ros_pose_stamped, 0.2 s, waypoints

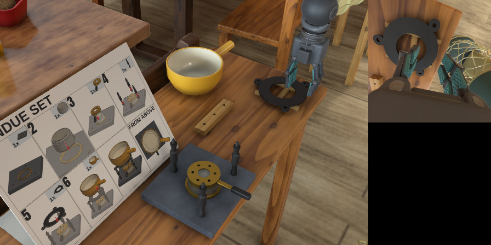R 506 -154 66, 0 1 -100, -100 -1 0, 56. Camera 216 824 770, 44 -61 -66, -81 -58 0
pose: {position: {x: 0.5063, y: -0.1544, z: 0.0655}, orientation: {x: -0.709, y: 0.705, z: 0.003, w: 0.001}}
gripper: {position: 0.0559}

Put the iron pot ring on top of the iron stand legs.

pose: {position: {x: 0.5065, y: -0.1542, z: 0.0630}, orientation: {x: -0.708, y: 0.706, z: 0.002, w: 0.001}}
